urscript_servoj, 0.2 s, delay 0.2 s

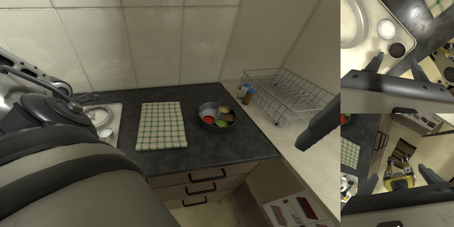R joints 120 25 -76 114 126 -101 96, 276 -49 1238, 0 0 -100, 0 -100 0, 110. L joints 29 140 -91 133 102 -29 -18, 82 484 968, 0 0 -100, -7 -100 0, 72. Torso joints 485. Base. Head 46 43. Camera 98 59 1364, 51 52 -68, 72 -70 0
servoj([2.0865, 0.4329, -1.3304, 1.9895, 2.1964, -1.7627, 1.6776]) # right
rq_move(0) # right
servoj([0.5005, 2.4368, -1.5796, 2.3199, 1.7794, -0.5031, -0.3127]) # left
rq_move(88) # left
set_torso([0.485])
set_base([0.000, 0.000, 0.0000])
set_head([0.7997, 0.7519])

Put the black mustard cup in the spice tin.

servoj([0.4624, 2.3608, -1.6034, 2.2960, 1.6865, -0.4390, -0.2212]) # left
